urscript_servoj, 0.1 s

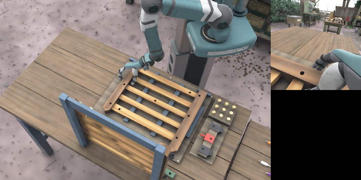R joints 95 63 130 -61 48, 56 -443 44, 42 -37 -83, -66 -75 0, 59, tips 15 11 124, 24 84 126, 6 85 126. Torso joints 797. Base. Camera 953 -572 1397, -52 10 -85, 20 98 0
servoj([1.6592, 1.0913, 2.2766, -1.0688, 0.8431])
rq_move(99)
set_thumb([0.015, 0.011, 0.124])
set_index([0.024, 0.084, 0.126])
set_middle([0.006, 0.085, 0.126])
set_torso([0.797])
set_base([0.000, 0.000, 0.0000])

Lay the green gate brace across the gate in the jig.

rq_move(111)
set_thumb([0.015, 0.012, 0.124])
set_index([0.024, 0.081, 0.126])
set_middle([0.006, 0.081, 0.126])
set_base([0.000, 0.000, -0.0005])
